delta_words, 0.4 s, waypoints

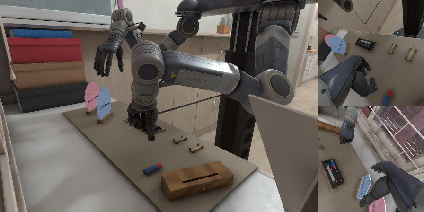R -178 117 761, 0 100 0, -33 0 -94, 96, tips 15 -12 123, 21 106 124, 4 106 125, -13 107 122, -28 104 102. L -24 263 483, 3 99 -14, 19 -14 -97, 11, tips 18 -28 106, 18 -66 107, 6 -44 74, -10 -41 65, -21 -40 58. Base. Camera 328, 0 32 95, 100 -2 0

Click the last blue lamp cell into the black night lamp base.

R right 0t500500500 L right 7 down 13 near 66 tipnear 3 ccw 22 tipright 1 open 1t500500500i500500500m500500500r500501501l500500500 B500500500
